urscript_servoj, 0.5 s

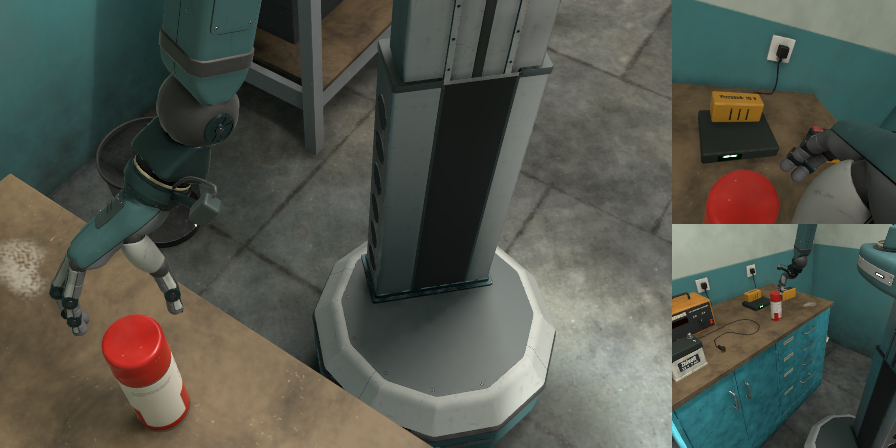R joints 62 67 95 -24 34, 378 -524 186, 37 2 -93, 4 -100 0, 83, tips 15 -2 125, 21 96 125, 4 96 125. Torso joints 980. Camera 795 -375 861, -59 10 -80, 18 98 0
servoj([1.0769, 1.1734, 1.6589, -0.4221, 0.5849])
rq_move(35)
set_thumb([0.015, -0.002, 0.125])
set_index([0.021, 0.096, 0.125])
set_middle([0.004, 0.096, 0.125])
set_torso([0.980])

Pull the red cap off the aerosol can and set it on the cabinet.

servoj([1.0458, 1.3182, 1.5133, -0.4266, 0.5870])
rq_move(33)
set_thumb([0.015, -0.003, 0.125])
